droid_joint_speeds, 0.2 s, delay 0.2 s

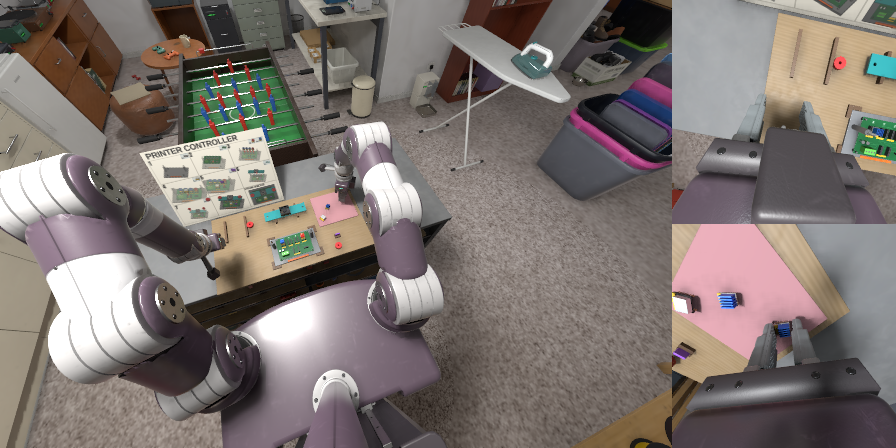R joints 7 61 9 73 0 36 115, 549 -245 44, 1 0 -100, 85 -53 1, 25. L joints 10 21 28 122 -1 -21 -9, 438 255 133, 48 8 -87, 3 -100 -8, 49. Torso joints 825. Base. Camera 7 -22 805, 48 -17 -86, -33 -94 0

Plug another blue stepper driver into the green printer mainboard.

[0.01, 0.01, 0.00, -0.01, 0.00, 0.01, -0.01, 1.00, 0.00, 0.00, 0.00, 0.00, 0.00, 0.00, 0.00, 0.47, 0.000, 0.000, 0.000, 0.00]
